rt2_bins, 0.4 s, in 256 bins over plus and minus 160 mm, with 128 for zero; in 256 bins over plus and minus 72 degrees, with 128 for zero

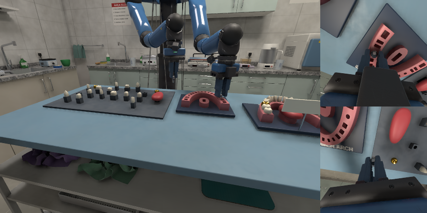R 525 146 1016, 0 0 -100, 37 -93 0, 11. L 607 362 962, 0 0 -100, 45 -89 0, 21. Base. Camera 1248 248 1151, -90 -21 -38, -23 97 0

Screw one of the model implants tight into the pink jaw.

0 128 128 128 128 128 128 255 128 128 128 128 128 130 254 128 128 128
